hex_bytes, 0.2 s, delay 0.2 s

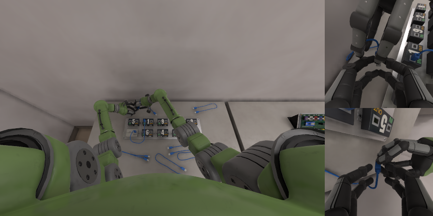R -192 742 443, -72 69 10, -69 -68 -26, 27, tips 19 -21 147, 18 21 146, -18 22 147, -18 -21 147. L -215 763 417, 65 69 31, 38 5 -92, 8, tips 19 11 146, 18 -14 146, -18 -5 145, -18 4 145. Base. Head 0 60. Camera 847, 0 87 49, 100 0 0

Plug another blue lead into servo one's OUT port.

800800800800800800DCC80081A8008007E68008007E680080081A800800800800800800800FFF800800800800800800800800800800800800800800800800800
